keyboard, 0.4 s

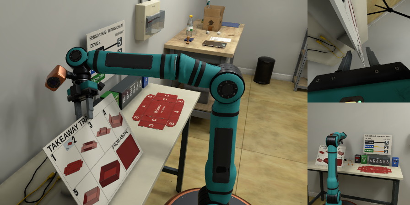R -221 512 864, 19 70 -68, 81 -50 -29, 42. Base. Camera 767, 2 45 89, 100 -5 0

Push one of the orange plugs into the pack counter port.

> d2 f5 i1
